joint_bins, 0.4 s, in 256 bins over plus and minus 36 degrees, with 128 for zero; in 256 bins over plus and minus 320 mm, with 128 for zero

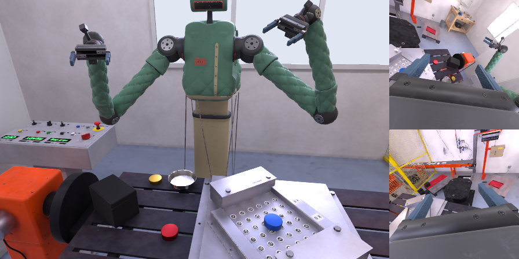R joints 31 36 8 127 -126 77 3, 747 -372 666, 89 38 -27, 40 -91 3, 110. L joints 34 44 21 142 -89 89 34, 524 317 737, 64 -68 -35, -58 -73 36, 110. Torso joints 894. Camera 1592 156 793, -90 -15 -41, -16 99 -2

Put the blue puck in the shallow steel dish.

128 128 128 128 128 128 128 255 113 128 99 103 98 96 105 255 128
